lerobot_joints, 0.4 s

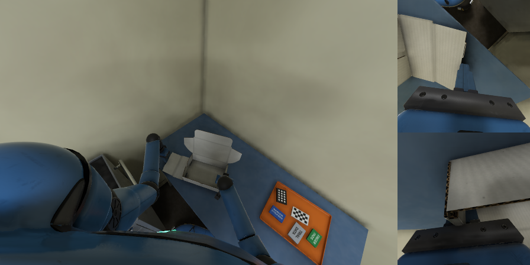R joints -33 -1 88 -17 -64 39, 473 -27 24, 48 -1 -88, 3 100 0, 13. L joints 27 16 72 9 -93 -28, 484 383 31, 0 -17 -99, 3 99 -17, 0. Torso joints 771. Base. Camera 100 25 893, 61 19 -77, 30 -95 0
{"right_j1.pos": -33.3, "right_j2.pos": -1.2, "right_j3.pos": 88.3, "right_j4.pos": -17.4, "right_j5.pos": -64.1, "right_j6.pos": 39.4, "right_grip.pos": 14, "left_j1.pos": 26.8, "left_j2.pos": 16.4, "left_j3.pos": 71.8, "left_j4.pos": 8.6, "left_j5.pos": -92.7, "left_j6.pos": -28.2, "left_grip.pos": 0, "t1.pos": 771.3, "forward.pos": 0.0, "left.pos": 0.0, "turn_left.pos": 0.0}

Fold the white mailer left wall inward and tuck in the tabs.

{"right_j1.pos": -33.5, "right_j2.pos": -1.6, "right_j3.pos": 86.0, "right_j4.pos": -19.5, "right_j5.pos": -60.5, "right_j6.pos": 41.3, "right_grip.pos": 4, "left_j1.pos": 30.1, "left_j2.pos": 19.3, "left_j3.pos": 67.4, "left_j4.pos": 19.7, "left_j5.pos": -98.7, "left_j6.pos": -30.4, "left_grip.pos": 4, "t1.pos": 770.1, "forward.pos": 0.0, "left.pos": 0.1, "turn_left.pos": 0.0}
